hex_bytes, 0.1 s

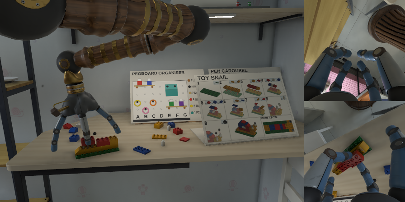R -247 314 759, 11 99 4, -38 0 93, 25, tips 0 -22 177, 115 0 177, 0 23 177, -116 0 177. L -801 79 756, 0 100 0, 99 0 -17, 30, tips 0 25 178, 25 0 178, 0 -25 178, -25 0 178. Camera 374, 0 23 97, 100 2 0

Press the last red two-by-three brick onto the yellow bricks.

7F3802818800800800F278008008008008008008008008008008008008008047FE800800800D8D800800800800800800800800800800800800
